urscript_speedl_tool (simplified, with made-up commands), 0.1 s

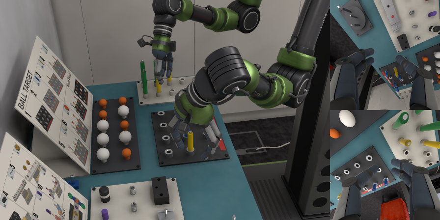R -34 718 1183, 0 100 -1, 32 1 95, 27, tips 0 -23 145, 12 22 146, -12 21 146. L 43 637 724, 0 100 0, -90 0 44, 48, tips 0 33 146, 12 -32 147, -12 -32 147. Base. Camera 843, -2 59 81, 100 4 0

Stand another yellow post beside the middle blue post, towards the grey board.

right: speedl(in_tool([0.114, 0.161, 0.045, -0.03, 0.07, 0.08]), a=5)
right: rq_move(201)
right: set_thumb([0.000, 0.000, 0.000])
right: set_index([0.000, 0.000, 0.000])
right: set_middle([0.000, 0.000, 0.000])
left: speedl(in_tool([0.000, 0.000, 0.000, 0.00, 0.00, 0.00]), a=5)
left: rq_move(157)
left: set_thumb([0.000, 0.000, 0.000])
left: set_index([0.000, 0.000, 0.000])
left: set_middle([0.000, 0.000, 0.000])
set_base([0.000, 0.000, 0.00])
